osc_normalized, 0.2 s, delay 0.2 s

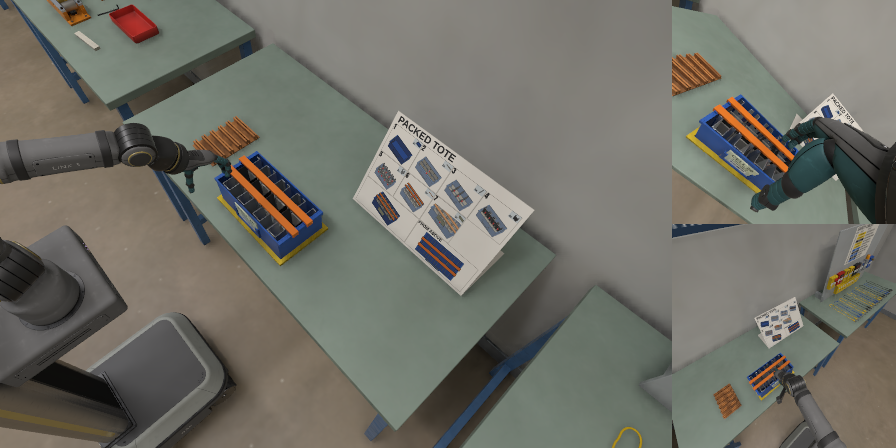R 492 -91 271, -3 -2 -100, 100 -7 -3, 75, tips 13 -4 105, 18 83 105, 4 83 106. Base. Camera 308 -721 1031, 36 38 -85, 74 -68 0

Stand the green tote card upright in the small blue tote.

done
